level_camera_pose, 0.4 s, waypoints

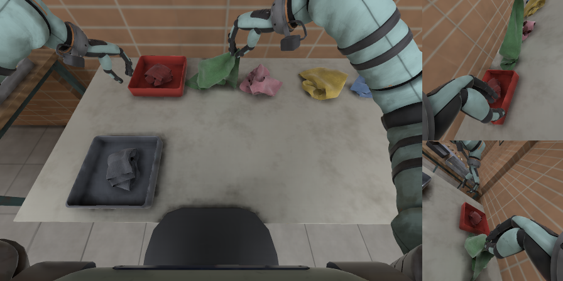R 68 229 376, -21 96 16, -78 -27 57, 0, tips 13 36 102, 17 48 104, 3 48 104. L -259 290 366, 0 100 0, -50 0 -87, 22, tips 13 -22 105, 18 -56 105, 4 -56 106. Base. Head 0 49. Camera 445, 0 89 46, 100 0 0
R517557344479596516422473557000t500500500i500500500m500500500 L435573341500600500450500413022t500500500i500500500m500500500 B500500500 E500500

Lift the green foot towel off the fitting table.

R523541340466590528430456556000t500510496i500492497m500498499 L435573341499600500450500413022i500501500m499499500
